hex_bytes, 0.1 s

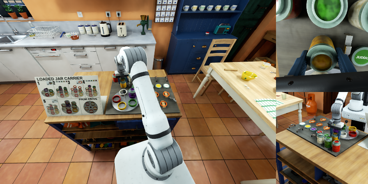R -140 617 701, 0 100 0, 97 0 24, 55. Camera 686, 0 73 68, 100 0 0

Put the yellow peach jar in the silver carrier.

7F57FD78D80080080096D
